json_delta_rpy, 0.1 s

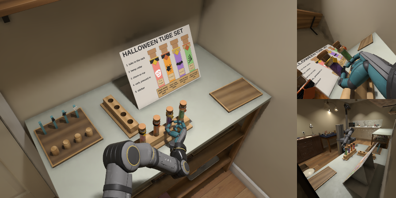R 401 -468 93, 100 -2 -2, -2 -100 -2, 11, tips 14 22 90, 15 55 91, 6 37 58. Base. Camera -73 -12 960, 55 -39 -74, -58 -82 0

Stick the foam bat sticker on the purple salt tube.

{"arm": {"grip": 0.15, "thumb": {"thumb_x": 0.3, "thumb_y": -2.2, "thumb_z": 0.8}, "index": {"index_x": -0.1, "index_y": 4.4, "index_z": 1.1}}}
